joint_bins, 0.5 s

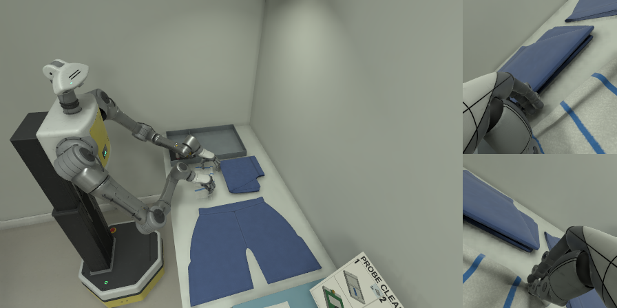R joints 34 20 -71 92 -18 -84 94, 621 -43 44, 30 -8 -95, 92 -23 31, 0, tips 17 43 135, 25 54 136, 6 54 135, -11 52 132. L joints 23 27 -41 93 13 -56 34, 659 159 20, 8 -2 -100, -96 27 -8, 75, tips 11 -4 134, 25 -95 135, 7 -95 135, -11 -96 131. Torso joints 827. Base. Camera 439 -1007 1159, 23 73 -65, 97 -24 6

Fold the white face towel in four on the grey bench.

131 126 139 125 171 132 112 0 128 128 128 128 128 128 128 128 128 128 128 128 126 128 131 128 124 126 132 181 128 126 128 128 128 128 128 128 128 128 128 128 128 128 128 128
